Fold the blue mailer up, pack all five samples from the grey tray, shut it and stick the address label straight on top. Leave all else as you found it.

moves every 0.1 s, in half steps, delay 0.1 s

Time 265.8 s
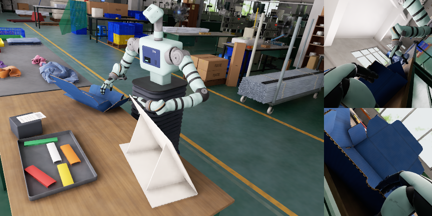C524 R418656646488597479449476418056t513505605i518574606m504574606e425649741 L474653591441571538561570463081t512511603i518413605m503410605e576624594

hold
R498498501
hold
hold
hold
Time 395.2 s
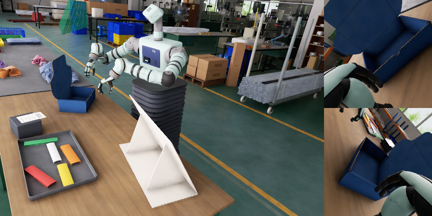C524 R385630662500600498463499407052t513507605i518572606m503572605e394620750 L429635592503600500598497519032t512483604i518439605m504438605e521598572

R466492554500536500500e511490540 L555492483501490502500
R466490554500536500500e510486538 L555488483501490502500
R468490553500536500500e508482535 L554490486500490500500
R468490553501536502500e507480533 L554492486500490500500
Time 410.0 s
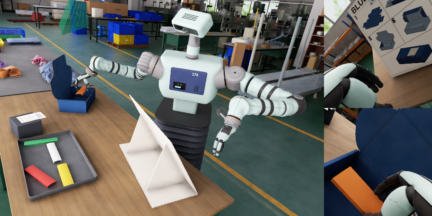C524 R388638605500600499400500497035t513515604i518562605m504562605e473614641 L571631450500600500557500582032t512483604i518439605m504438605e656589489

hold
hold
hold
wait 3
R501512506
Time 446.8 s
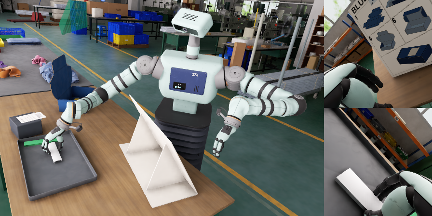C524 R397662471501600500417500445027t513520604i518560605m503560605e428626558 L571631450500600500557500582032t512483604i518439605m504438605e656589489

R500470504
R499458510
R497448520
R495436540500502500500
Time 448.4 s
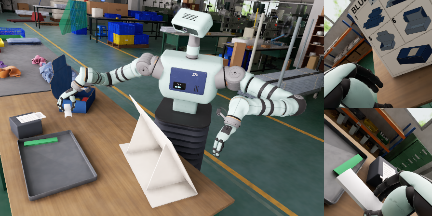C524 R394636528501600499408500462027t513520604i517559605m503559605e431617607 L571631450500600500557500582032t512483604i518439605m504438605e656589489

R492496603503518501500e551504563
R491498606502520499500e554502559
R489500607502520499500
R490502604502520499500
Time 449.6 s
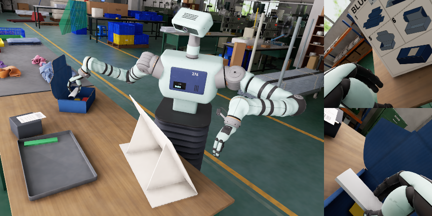C524 R379637593501600499400501494027t513520604i517559605m503559605e461619634 L571631450500600500557500582032t512483604i518439605m504438605e656589489

R478502547t500516496i500490498e499504498
R490498524
hold
R501496502
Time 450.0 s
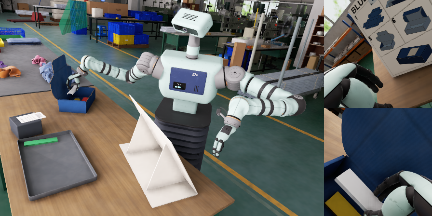C524 R374638604500600499400500496027t512520604i517559605m503559605e461619634 L571631450500600500557500582032t512483604i518439605m504438605e656589489

hold
R501500502
R500518509
R502536515
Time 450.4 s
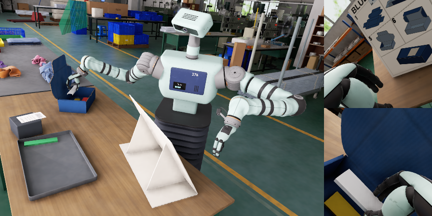C524 R374639605500600499400500497027t512520604i517559605m503559605e461619634 L571631450500600500557500582032t512483604i518439605m504438605e656589489

R502546515
R500548509
R500550504
R501548502
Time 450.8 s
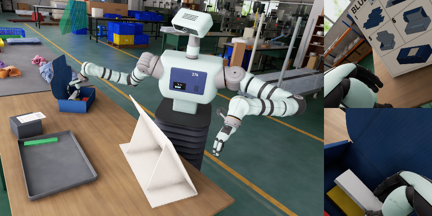C524 R374650607500600499400500496027t512520604i517559605m503559605e464624632 L571631450500600500557500582032t512483604i518439605m504438605e656589489

R501538502
R502524503
R502514503
R501506502
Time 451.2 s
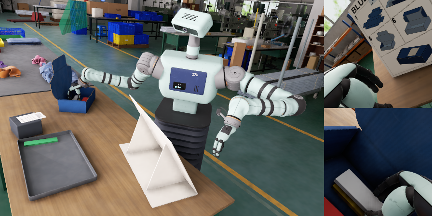C524 R374658607500600499400500497027t512520604i517559605m503559605e466628629 L571631450500600500557500582032t512483604i518439605m504438605e656589489

R500502500
Re501506493
hold
hold
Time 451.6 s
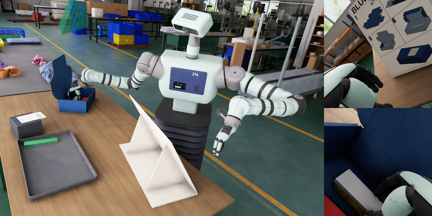C524 R373659607500600499400500496027t512520604i517559605m503559605e466629628 L571631450500600500557500582032t512483604i518439605m504438605e656589489

Rt501512497i500493498m500495498
Rt500504500i500497500m500498500
Rt500499500i500501500m500501500
Rt500499500
Rt500499500i500502500m500502500
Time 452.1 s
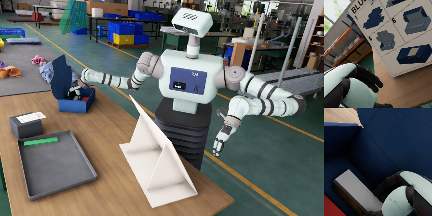C524 R373659607500600499400500497030t511518605i518560605m503561605e466629628 L571631450500600500557500582032t512483604i518439605m504438605e656589489

Rt500498500i500503500m500503500
Rt500494500i500506500m500506500
Rt501495500m500505500
hold
hold
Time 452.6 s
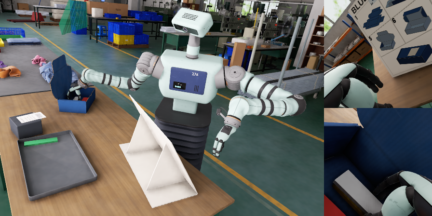C524 R373659607500600499400500497039t512513605i518565605m503566605e466629628 L571631450500600500557500582032t512483604i518439605m504438605e656589489

hold
hold
R501470502
R502440499
R505418493
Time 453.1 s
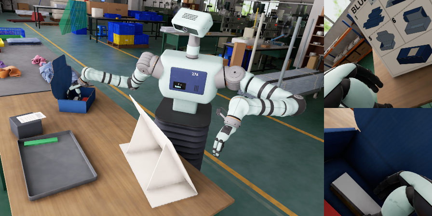C524 R373655607500600500400500497042t512512605i518566605m503567605e466628629 L571631450500600500557500582032t512483604i518439605m504438605e656589489

R508410482
R520430454500494500500
R534458426499490498500e488490502
R541476413499490498500e488500495
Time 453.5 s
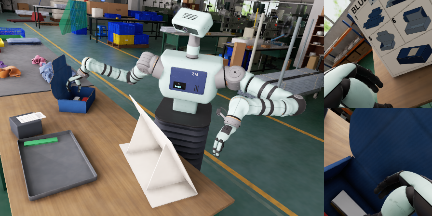C524 R377639600500600500400500494042t512512605i518566605m503567605e462620633 L571631450500600500557500582032t512483604i518439605m504438605e656589489

R543484409500488500500e487500493
R543488409499486498500e482500492
R541490410499482498500e474500487
R530494410499474498500e469502481
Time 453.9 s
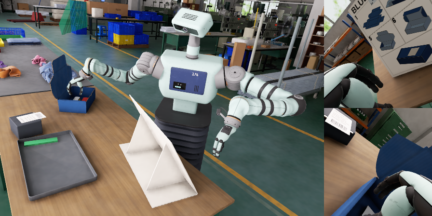C524 R386636579500600500401500484042t512512605i518566605m503567605e459620632 L571632450500600500557500582032t512483604i518439605m504438605e656589489

R517496412497468499500e463504475
R512498420497466499500e464504472
R510498423499466498500e464504472
R510496423499466498500e462502469
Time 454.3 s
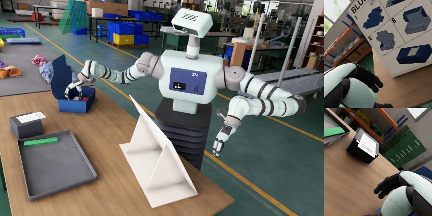C524 R390636560500600500408500461042t512512605i518566605m503567605e451621627 L571631450500600500557500582032t512483604i518439605m504438605e656589489

R510496423498466501500
R510496423498464501500
R510498423497464499500
R507498427497466499500e466504455
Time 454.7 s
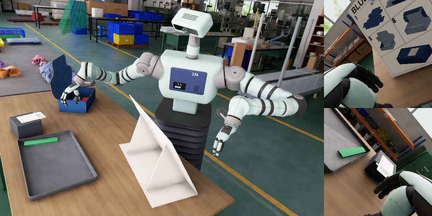C524 R392636543500600500421500438042t512512605i518566605m503567605e442620619 L571631450500600500557500582032t512483604i518439605m504438605e656589489

R505498431500466500500e467504454
R500498438500466500500e469502458
R497498446498466501500
R495498450498466501500
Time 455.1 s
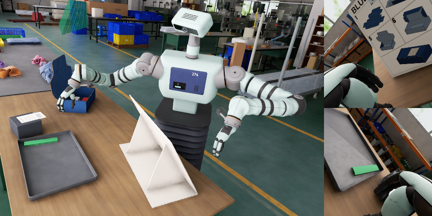C524 R392636528501600501440501420042t512512605i518566605m503567605e435620609 L571631450500600500557500582032t512483604i518439605m504438605e656589489

R494496453497466499500
R494496453497466499500
R493498451498466501500
R493498451500466500500e478498448
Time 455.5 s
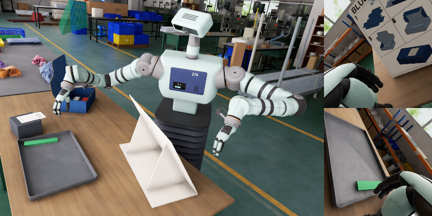C524 R391637517501600500464500407042t512512605i518566605m503567605e429619600 L571631450500600500557500582032t512483604i518439605m504438605e656589489

R493498451500466500500
R492502454498466501500
R492504457498466501500
R488506463498466501500
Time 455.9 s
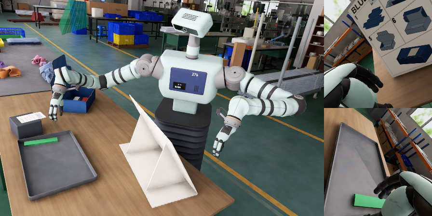C524 R388638505501600500490501401042t512512605i518566605m503567605e424618589 L571631450500600500557500582032t512483604i518439605m504438605e656589489

R483508470498468501500
R481512474500468500500
R481512474500466500500
R483512473499466503500
